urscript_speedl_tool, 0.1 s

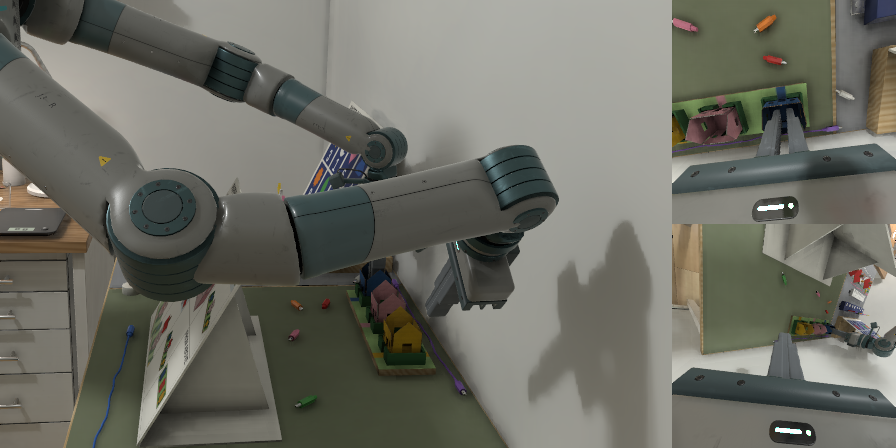R 147 391 949, -15 76 64, -17 -65 74, 0. L 104 560 1472, 1 100 0, -14 0 99, 11. Base. Camera 1412, 1 29 96, 100 -5 0

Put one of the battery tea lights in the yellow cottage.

speedl(in_tool([0.000, 0.000, 0.000, 0.00, 0.00, 0.00]), a=5) # right
rq_move(255) # right
speedl(in_tool([0.001, 0.003, -0.165, 0.00, 0.00, 0.00]), a=5) # left
rq_move(232) # left
set_base([0.000, 0.000, 0.00])
